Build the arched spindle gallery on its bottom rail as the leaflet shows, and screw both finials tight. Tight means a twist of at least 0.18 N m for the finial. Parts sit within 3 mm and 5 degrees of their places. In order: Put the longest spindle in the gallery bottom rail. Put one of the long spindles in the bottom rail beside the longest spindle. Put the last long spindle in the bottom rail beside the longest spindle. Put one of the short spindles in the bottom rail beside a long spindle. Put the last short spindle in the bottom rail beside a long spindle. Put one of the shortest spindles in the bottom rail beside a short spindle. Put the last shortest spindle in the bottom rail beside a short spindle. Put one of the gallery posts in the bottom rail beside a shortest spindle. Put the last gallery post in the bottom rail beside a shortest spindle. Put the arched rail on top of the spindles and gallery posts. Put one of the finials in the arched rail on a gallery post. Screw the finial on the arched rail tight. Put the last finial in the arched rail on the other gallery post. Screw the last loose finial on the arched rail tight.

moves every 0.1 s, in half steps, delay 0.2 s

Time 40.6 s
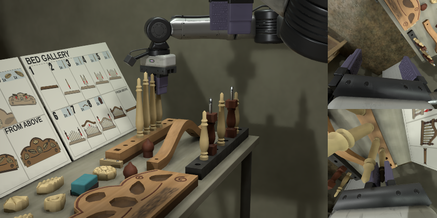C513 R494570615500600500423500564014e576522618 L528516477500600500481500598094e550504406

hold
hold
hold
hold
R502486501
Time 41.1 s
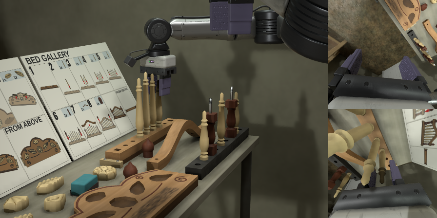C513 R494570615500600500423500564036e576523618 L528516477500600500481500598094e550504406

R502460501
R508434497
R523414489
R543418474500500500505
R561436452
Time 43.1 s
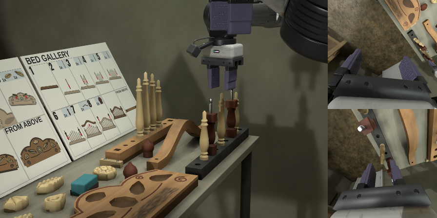C513 R536559574500600500423500564038e598515627 L528516477500600500481500598094e550504406

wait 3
R500520500
R500538500
R501548498
R501546498
R501540498
R500528500
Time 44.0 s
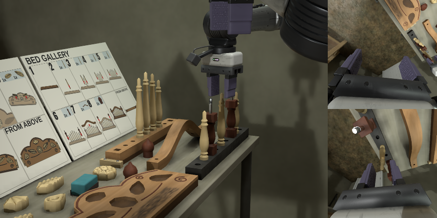C513 R536567573500600500423501564038e598515626 L528516477500600500481500598094e550504406

R500514500
hold
hold
R500500500500500500462
hold
hold
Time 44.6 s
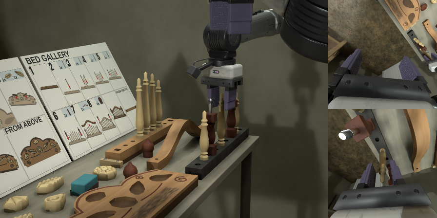C513 R536572573500600500423500564038e597516626 L528516477500600500481500598094e550504406

hold
hold
hold
hold
hold
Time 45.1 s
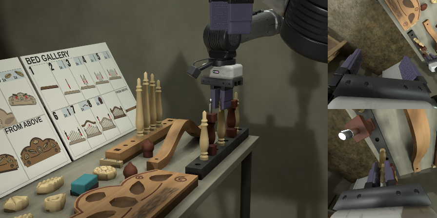C513 R536572573500600500423500564014e597516626 L528516477500600500481500598094e550504406

R500496500
R500476500
R500452500
R499432502
R494422504
R486418506
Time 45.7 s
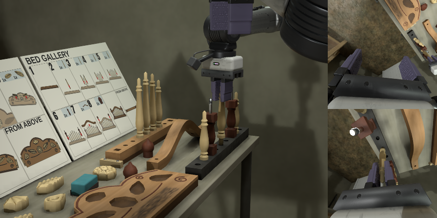C513 R536563573500600500423500564014e598515627 L528516477500600500481500598094e550504406

R479426507
R475450510
R472478513
R470494512
R466500510
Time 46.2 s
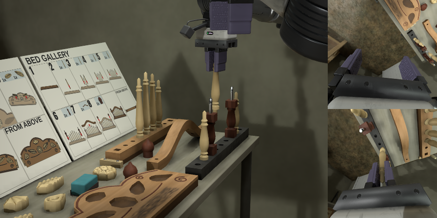C513 R531547576500600500423501564014e594515626 L528516477500600500481500598094e550504406

R448502506
R428504501e445508480 Le502500501
R410506492e429506468
R399504489e417508460
R397508484e415516455
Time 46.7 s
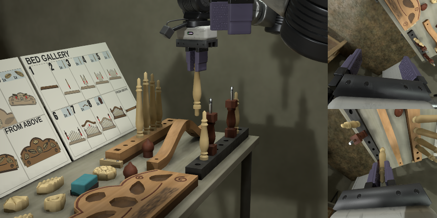C513 R515548577501600500423501564014e581517621 L528516477500600500481500598094e550504406

R397508484e419514452
R398514491
R401518499
R415526510
R436534518
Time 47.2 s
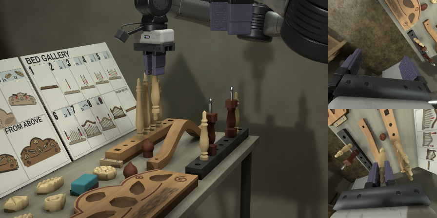C513 R488551575501600499423501564014e560520608 L528515477500600500481500598094e550504406

R461538517
R480538510
R491536505
R497530501
R500516500
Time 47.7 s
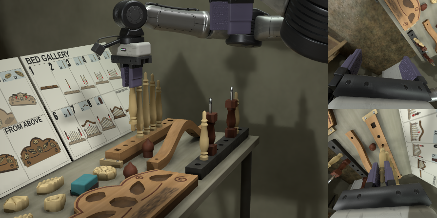C513 R477560578500600500423501564014e554523603 L528516477500600500481500598094e550504406

hold
hold
hold
R500502500
hold
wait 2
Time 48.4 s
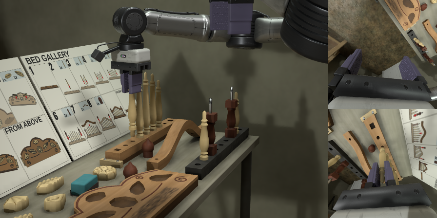C513 R477562578500600500423500564014e554524603 L528516477500600500481500598094e550505406

R500502500
R500504500
R500510500
R500514500
R500516500
R500518500
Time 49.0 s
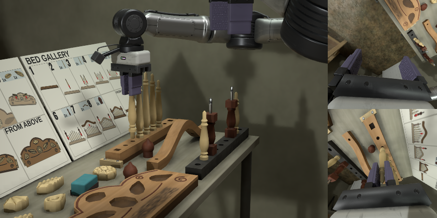C513 R477564578500600500423500564014e555525603 L528516477500600500481500598094e550505406

R500520500
R502522501
R500520500
R500516500
hold
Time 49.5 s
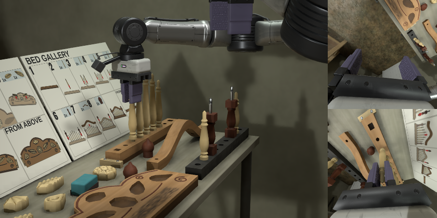C513 R478569578500600500423500564014e555527603 L528516477500600500481500598094e550505406

hold
R500502500500500500522
hold
hold
hold
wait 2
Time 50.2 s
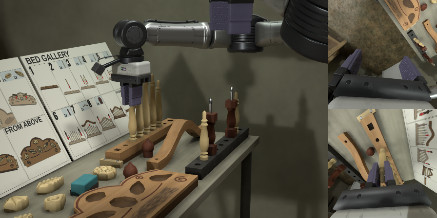C513 R477570578500600500423500564018e555527603 L528516477500600500481500598094e550505406

hold
hold
R500496500
R500474500
R503446499
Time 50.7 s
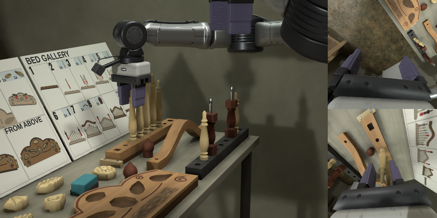C513 R477570578500600500423500564036e555527603 L528516477500600500481500598094e550505406

R516422494
R534414485500500500505
R556426467e525474523
R573450449e531476528
R582472435e530486525
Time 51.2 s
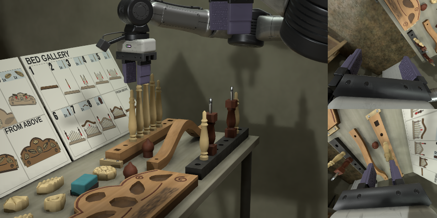C513 R484552574500600500423500564036e558522606 L528515477500600500481500598094e550504406

R585490430500500500497
R585498425
R583506424
R583522429
R579540438
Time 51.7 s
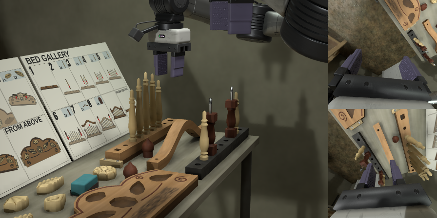C513 R506548556499600500423499564038e564520611 L528515477500600500481500598094e550504406

R569556453
R553566468
R533558482
R517540493
R505520498
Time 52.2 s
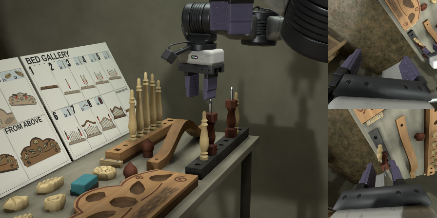C513 R522562545499600500423499564038e566524612 L528516477500600500481500598094e550504406

hold
R500500500
hold
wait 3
R500518500
R500536500
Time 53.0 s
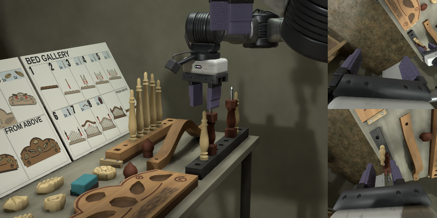C513 R523564544500600500423500564038e567525613 L528516477500600500481500598094e550504406

R500548500
R501546498
R501538498
R500528500
hold
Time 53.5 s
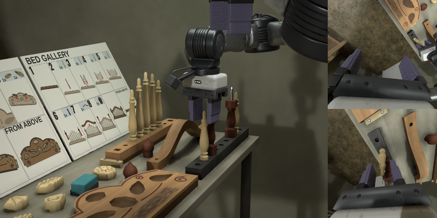C513 R523575544500600500423500564038e567528613 L528516477500600500481500598094e550504406

R500504500
hold
R500500500500500500462
hold
hold
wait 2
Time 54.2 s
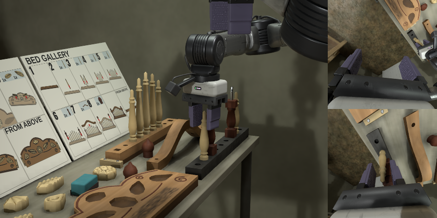C513 R523577544500600500423500564029e567529613 L528516477500600500481500598094e550504406

hold
hold
hold
R500486500
R500462500
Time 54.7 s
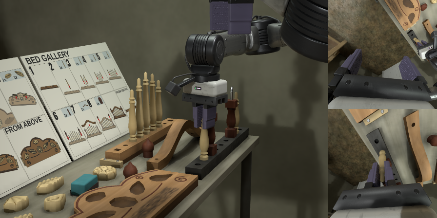C513 R523577544500600500423500564014e567529613 L528516477500600500481500598094e550504406

R495442502e496474500
R486432506e494472499
R475442510
R469466514
R466488515
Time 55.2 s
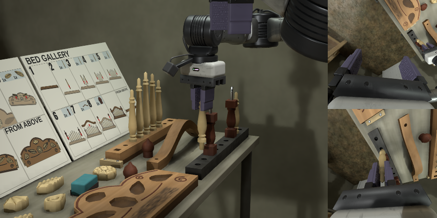C513 R520563545500600500423500564014e566524612 L528516477500600500481500598094e550504406

R469498514
R460500519
R442498528
R422496538
R409496545
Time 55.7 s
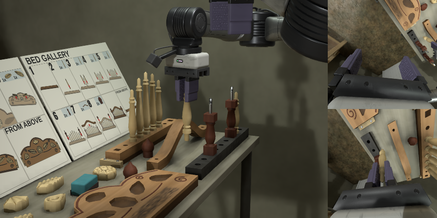C513 R509561551500600500423500564014e564524611 L528516477500600500481500598094e550504406

R404496547
R403494549
R406494548
R411498542
R430508531
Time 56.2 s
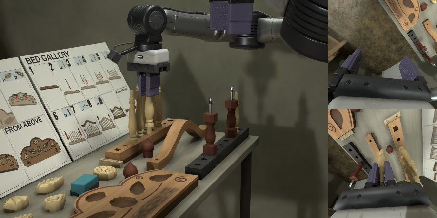C513 R484560563500600499423501564014e555525603 L528516477500600500481500598094e550504406

R455520520
R477530511
R491534505
R497524501
R500512500
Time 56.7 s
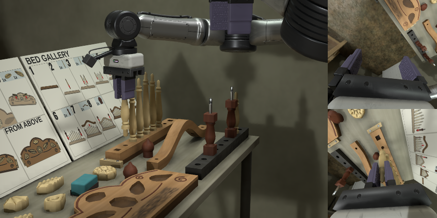C513 R473566568500600500423500564014e549527597 L528516477500600500481500598094e550504406

hold
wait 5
R500502500
R500504500
R501510498e500498500
R501514498e500500500
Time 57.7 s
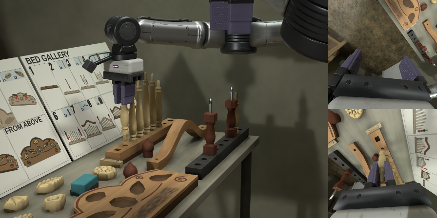C513 R473567568500600500423500564014e549527597 L528516477500600500481500598094e550504406

R500518500e500504500
R500520500e500506500
R500520500
R500520500
R500520500
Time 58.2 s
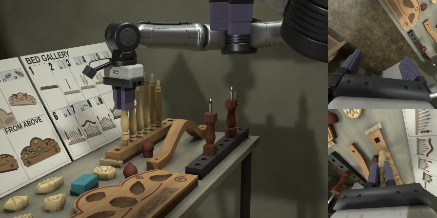C513 R473572568500600500423500564014e550528597 L528516477500600500481500598094e550504406

R500516500
R500508500
hold
hold
R500504500500500500522
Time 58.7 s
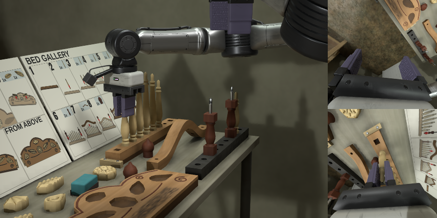C513 R473575568500600500423500564014e550529597 L528516477500600500481500598094e550504406

hold
hold
hold
hold
hold
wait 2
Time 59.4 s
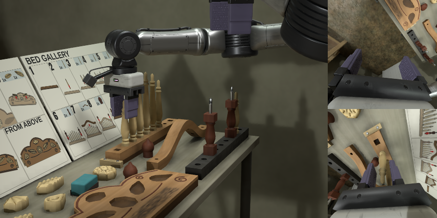C513 R473576568500600500423500564036e550530597 L528516477500600500481500598094e550504406

R500484500
R500458500
R505432498
R519414493
R537408491500500500505
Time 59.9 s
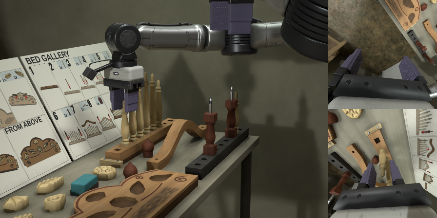C513 R474568568500600500423500564036e550527598 L528516477500600500481500598094e550504406

R560416495
R577436515
R588462538e566480561
R593484556499500497497e582482566
R593496565
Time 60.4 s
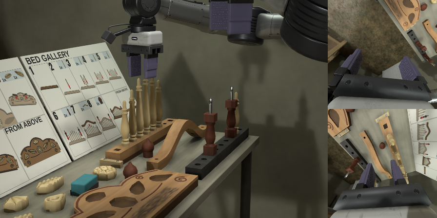C513 R490548570499600500423499564041e560520608 L528516477500600500481500598094e550504406

R590500567
R590502567501500498507
R591502568
R591502568
R590502567
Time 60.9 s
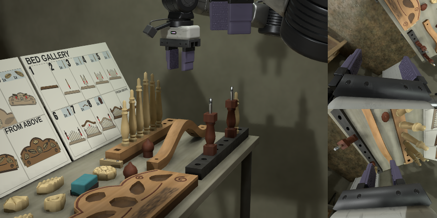C513 R514548588500600500423499564038e586517623 L528515477500600500481500598094e550504406

R590502567
R591512559
R593528547e615480511
R583546526e594486503
R565560503e567492499
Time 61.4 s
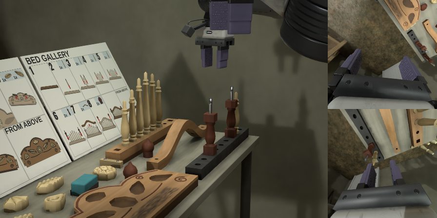C513 R539551604500600501423500564038e616511629 L528516477500600500481500598094e550504406

R544560488
R525546490
R511528496
R503512499
hold
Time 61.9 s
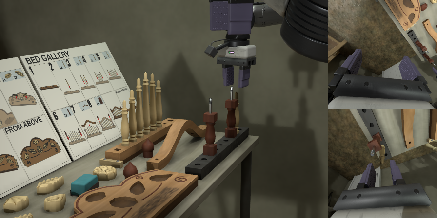C513 R550564603500600500423500564038e626509628 L528516477500600500481500598094e550504406

hold
hold
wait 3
R500518500
R499536502
R500548500
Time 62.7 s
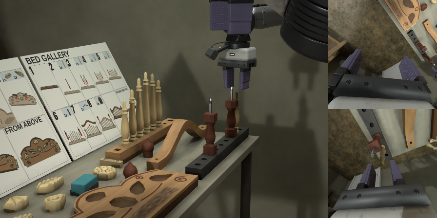C513 R549565603500600500423500564038e626509628 L528516477500600500481500598094e550504406

R500546500
R500538500
R500528500
R500514500
hold
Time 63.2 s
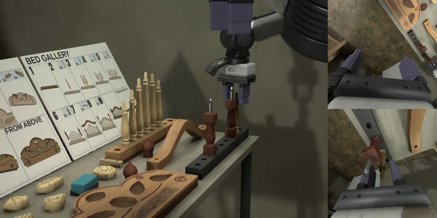C513 R549575603500600500423500564038e624509629 L528516477500600500481500598094e550504406

hold
R500500500500500500462
hold
hold
hold
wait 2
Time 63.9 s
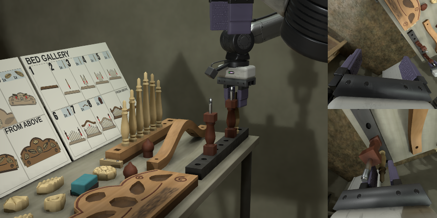C513 R549577603500600500423500564020e624509629 L528516477500600500481500598094e550504406

hold
hold
R500486500
R500462500
R495442502e509504500
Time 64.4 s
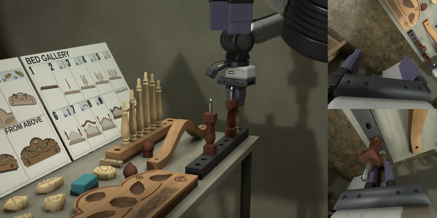C513 R549576603500600500423500564014e624509629 L528516477500600500481500598094e550504406

R486432506e502508501
R475442510
R469466514
R466488515
R469498514
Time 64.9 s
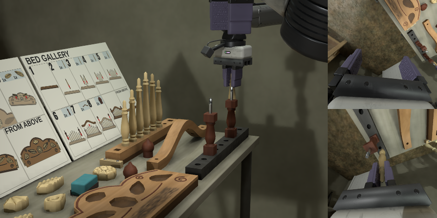C513 R545562605500600500423500564014e623510629 L528516477500600500481500598094e550504406

R458500518
R441498525
R420496533
R407496537
R400496538
